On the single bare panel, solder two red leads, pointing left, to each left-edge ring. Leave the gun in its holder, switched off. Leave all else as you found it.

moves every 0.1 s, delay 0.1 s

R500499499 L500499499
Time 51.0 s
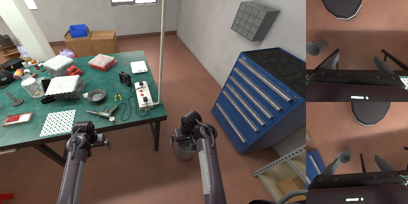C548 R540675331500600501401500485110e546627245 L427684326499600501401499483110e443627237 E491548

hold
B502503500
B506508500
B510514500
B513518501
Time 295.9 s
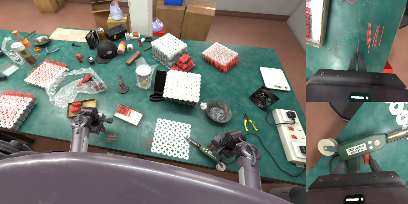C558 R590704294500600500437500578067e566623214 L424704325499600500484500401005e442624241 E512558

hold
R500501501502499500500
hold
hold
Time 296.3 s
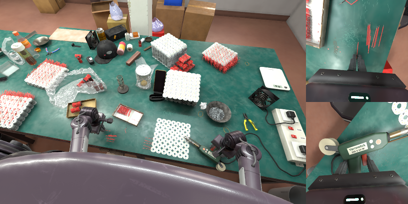C558 R590704293501600499437501578054e566623214 L424704325499600500484500401005e442624241 E512558

hold
hold
R500502502502500500514
R499502502502500500513
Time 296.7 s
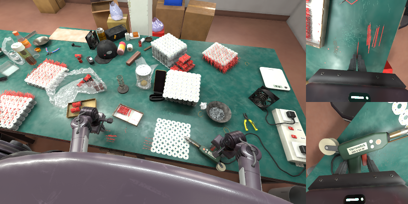C558 R590704293501600499437501578054e566623214 L424704325499600500484500401005e442624241 E512558

hold
hold
hold
R502502499
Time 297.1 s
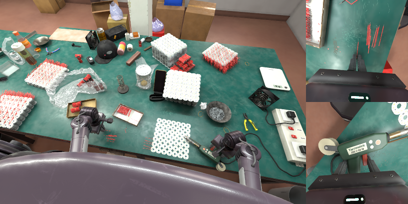C558 R590704294501600500437501578064e566623214 L424704325499600500484500401005e442624241 E512558

hold
L501499498
hold
hold
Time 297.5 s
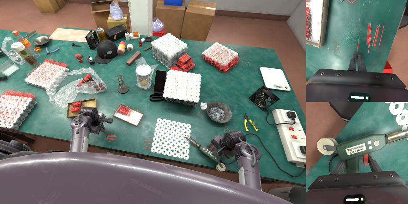C558 R590704294501600500437500578066e566623213 L424704325499600500484500401005e442624241 E512558

R502502498501500500467
hold
hold
hold
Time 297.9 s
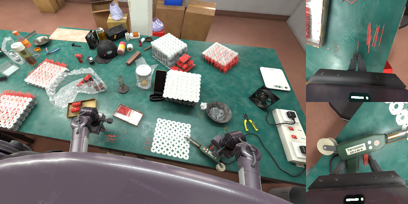C558 R590704294500600501438500578066e566623213 L424704325499600500484500401005e442624241 E512558

R501502500501499500500
hold
hold
hold
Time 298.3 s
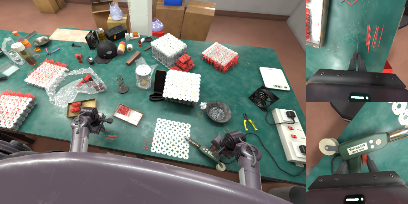C558 R590704294501600500437501578054e566623214 L424704325499600500484500401005e442624241 E512558

hold
hold
hold
L501499500
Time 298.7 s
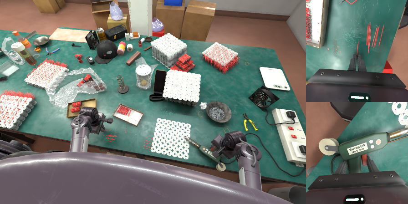C558 R591704293501600499437501578054e566623214 L424704325499600500484500401005e442624241 E512558

hold
hold
hold
hold
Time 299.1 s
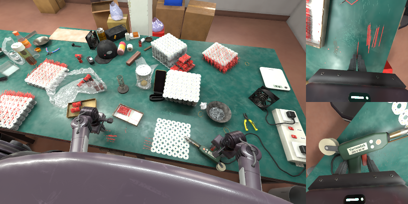C558 R591704293501600499437501578054e566623214 L424704325499600500484500401005e442624241 E512558

hold
hold
R499502502502500500514
R499502502502500500513e505500499
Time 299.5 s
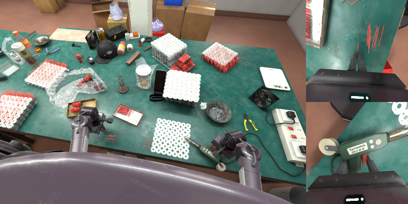C558 R591704293501600499437501578054e566623214 L424704325499600500484500401005e442624241 E512558

Re505500500
hold
hold
hold
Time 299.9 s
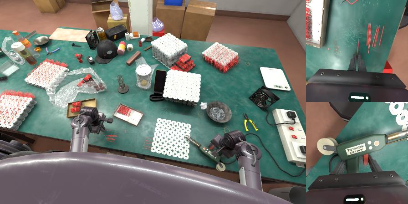C558 R590704294501600500437500578067e567623213 L425704325499600500484500401005e442624241 E512558

hold
hold
hold
hold
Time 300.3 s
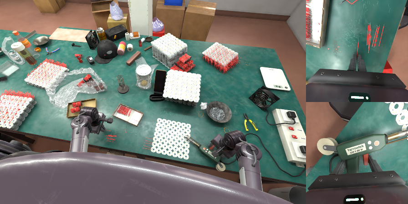C558 R590704294500600500437500578066e567623213 L424704325499600500484500401005e442624241 E512558

R503502498500499500460
R503502498500499500460
R503502498501500500460
hold
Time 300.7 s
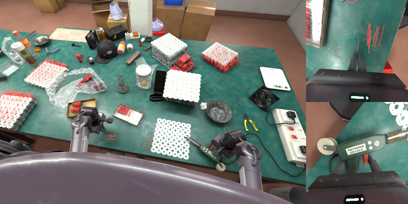C558 R590704294500600500437500578066e566623214 L425704325499600500484500401005e442624241 E512558

hold
R500502501501499500490
R500502501501500500490
R500502502502500500490
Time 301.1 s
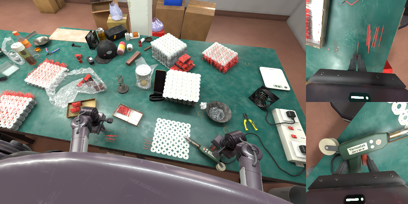C558 R590704294500600499437501578055e566623214 L424704325499600500484500401005e442624241 E512558

R500502502502500500490
hold
hold
hold
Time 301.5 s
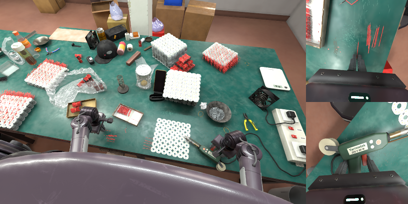C558 R591704293501600499437501578054e567623214 L424704325499600500484500401005e442624241 E512558

hold
hold
L501497499
L501494498
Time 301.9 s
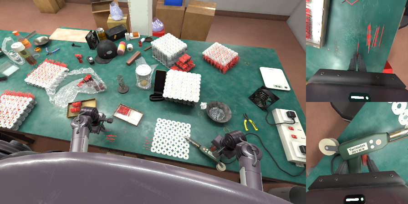C558 R591704293501600499437501578054e567623214 L424704325499600500484500401005e442624241 E512558

L501492495
L502492489
L504494473
L504498460500499500500
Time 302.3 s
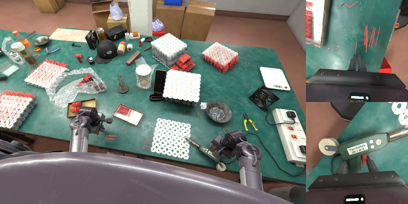C558 R591704293501600499437501578054e567623214 L425701323499600500484500401005e444624238 E512558

L503502466e501493471
R499501502 L502506481e496496485
L500507492
L500507497
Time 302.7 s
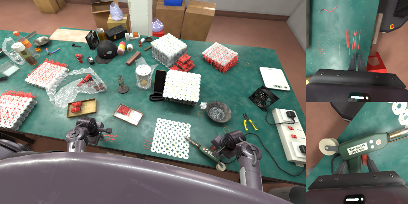C558 R590704294501600499437501578054e567623214 L426702310499600501485500401005e445622227 E512558

L500504499
L500502500
hold
hold
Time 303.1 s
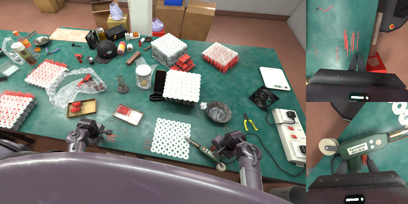C558 R590704293501600499437501578054e567623214 L426704309499600500485500401005e444621226 E512558

L500500499
hold
hold
hold
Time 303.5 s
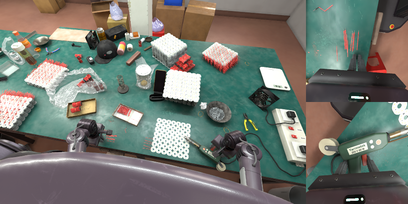C558 R590704293501600499437501578054e567623214 L426704309499600500485500401005e444621226 E512558

hold
hold
hold
hold
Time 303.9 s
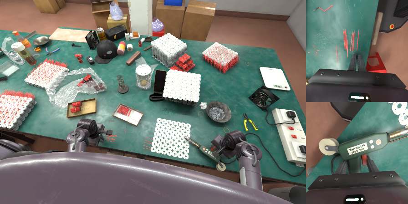C558 R590704293501600499437501578054e567623214 L426704309499600500485500401005e444621226 E512558

hold
hold
hold
L500500500
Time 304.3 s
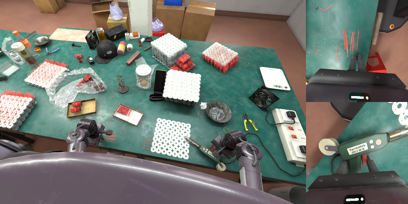C558 R590704293501600499437501578054e567623214 L426704309499600500485500401005e444621226 E512558

hold
hold
hold
hold
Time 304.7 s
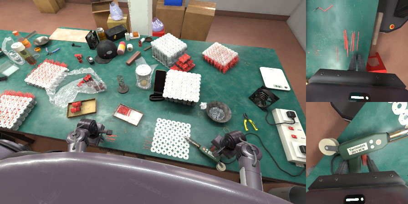C558 R590704293501600499437501578054e567623214 L426704309499600500485500401005e444621226 E512558

hold
hold
hold
hold
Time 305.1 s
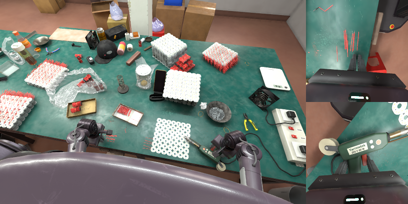C558 R590704293501600499437501578054e567623214 L426704309499600500485500401005e444621226 E512558

hold
hold
hold
hold
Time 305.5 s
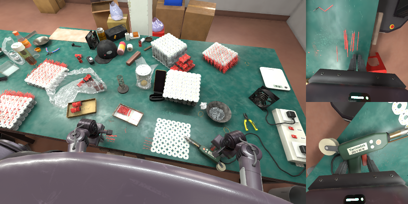C558 R590704293501600499437501578054e567623214 L426704309499600500485500401005e444621226 E512558

R499499502 L501501500
R500495502 L502502500
R500489501 L503501500
R499485500501499499500 L503501499
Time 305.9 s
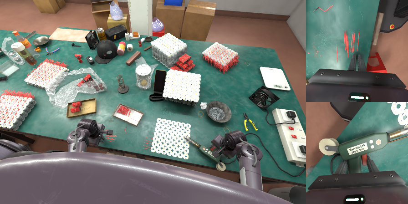C558 R590703294500600500437500578054e566623213 L426704309499600500485500401005e444621226 E512558

R497484506505496496500 L504501498
R495486512510493492500 L506501497
R493488513512491491500 L508501497
R491487513512490491500 L510501497
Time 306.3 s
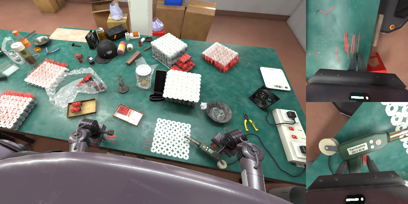C558 R589697297507599509433498574054e570622208 L428704309499600500485500401005e444621225 E512558

R490486513512490491500 L510501497
R489486512512491491500 L509501498
R487485512512491491500 L509501498
R486484512512491491500 L508501498
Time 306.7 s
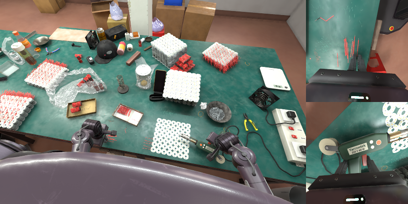C558 R585692303518594528422496563054e587614202 L432704308499600500485500401005e443621224 E512558

R486484512512491491500 L505502499
R487485512511491491500
R486486511511491491500
R485486510512491491500
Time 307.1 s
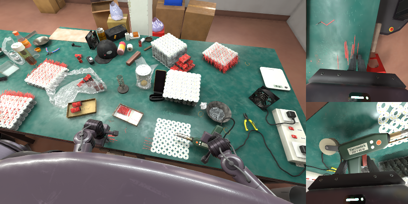C558 R579685309526584547414498550054e602607207 L433704308499600500485500401005e443621224 E512558

R484485508512491491500
R483485507512491490500
R481486506512491490500
R480486505512491491500e491509510
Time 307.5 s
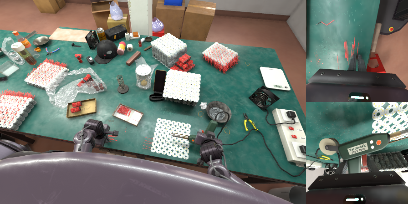C558 R571679313528570566407503537054e605606214 L433704308499600500485500401005e443621224 E512558

R480486505512491491500e490509509
R480487505512491490500e487510506
R478488504512491491500e486510505
R478489503512491491500
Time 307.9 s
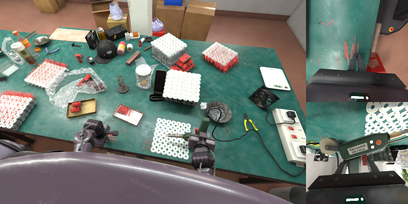C558 R561672316526550582404512523054e599611218 L433704308499600500485500401005e443621224 E512558

R478489503512491491500
R477489502512491491500
R476489500512491491500
R477489499511492491500
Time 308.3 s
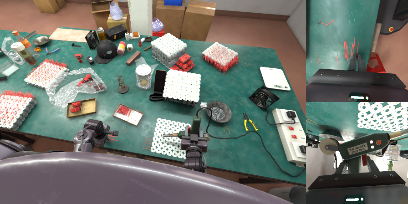C558 R552668317521533592403521514054e595614219 L434704308499600500485500401005e443621224 E512558

R486493499506495494500
R495497499
hold
hold
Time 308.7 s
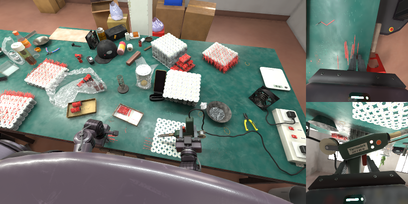C558 R545665317516522596405529509054e592616220 L434704308499600500485500401005e443621224 E512558

hold
R500500499501500500500
hold
R500499499 L501503500
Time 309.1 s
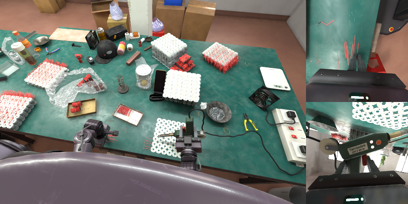C558 R545665317515522596405528509054e592616219 L434704308499600500485500401005e443621224 E512558

L500503500
L499503500500499500494
hold
hold
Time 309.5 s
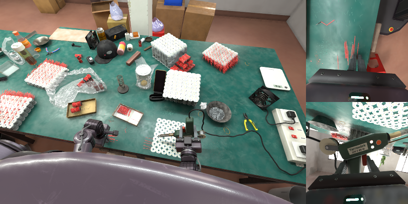C558 R545665317515521596404528509054e591616220 L433704308499600499485499401005e443621224 E512558

hold
R499499499 L498501499
R497501499 L498496498
R496503499500500499500 L504491499
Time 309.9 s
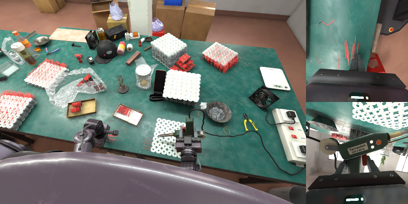C558 R545665317516521596404528509054e591616219 L433704308499600500486499401000e443621224 E512558

R496503499 L518488501
R497503500 L531490503501501501500
R497503500 L536495506501502502500
R497504500500500499500 L538497508501503503500
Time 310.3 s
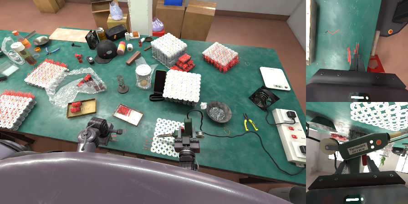C558 R544667317516522596405529509054e590617220 L441700309498600500485500401000e443620222 E512558

R496504500 L540496509501504504500
R496502500 L542496509501504504500
R498501499 L542497509501503504500
L542498509501503504500
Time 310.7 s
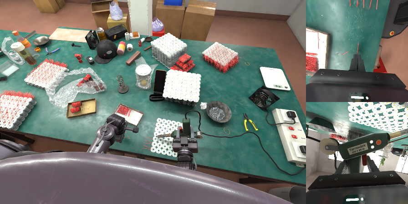C558 R542669317516522596405530509054e587618220 L462699313492600502479500402000e432622232 E512558

L542499510501504503500
L542499510501504503500
L543497509501503503500
L539497505501503503500
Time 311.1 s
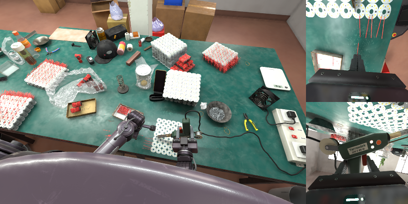C558 R542669317516522596405529509054e587618220 L478699317486599504475500403000e433623244 E512558

L528500499
L516504494
L508506493
L502506494
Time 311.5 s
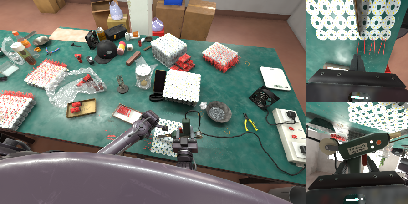C558 R542669317516522596405529509054e587618220 L491699318483599505472500404000e437624252 E512558

L500504495
L500502496
hold
hold
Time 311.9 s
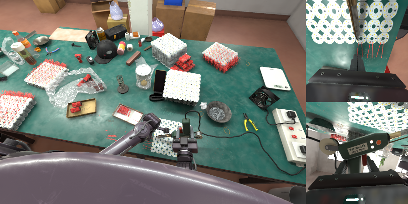C558 R542669317516522596405529509054e587618220 L492701316484599505472500404000e437624251 E512558

hold
R497499498 L499501498
R496500497 L499502497
R497501497 L499502497
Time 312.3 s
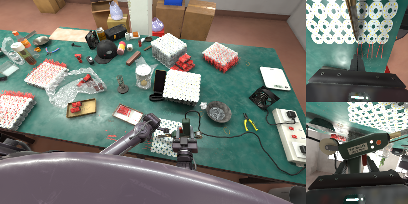C558 R542669317516522596405529509054e587618220 L492702316484599505472500404000e437624251 E512558

R498502498 L500502498
R498502499
R499502499 L500500499
hold
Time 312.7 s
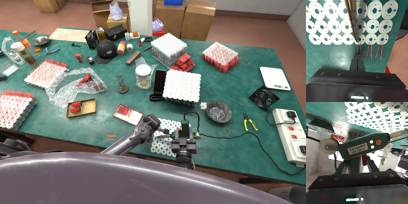C558 R541671317516522596405529509054e586619220 L492703315484599505472500404000e437624251 E512558

R499500499
hold
hold
hold
